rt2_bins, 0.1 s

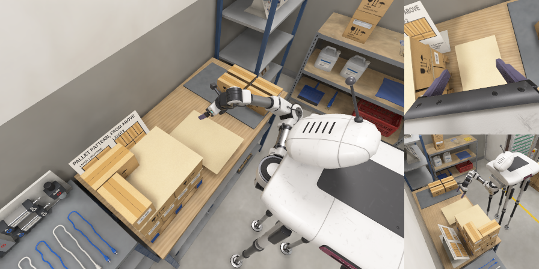R 656 -123 1222, 57 -1 -82, -3 -100 -1, 107. Base. Camera 243 481 2081, 34 -45 -83, -80 -60 0

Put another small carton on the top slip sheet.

0 125 109 123 128 128 128 7 128 128 128
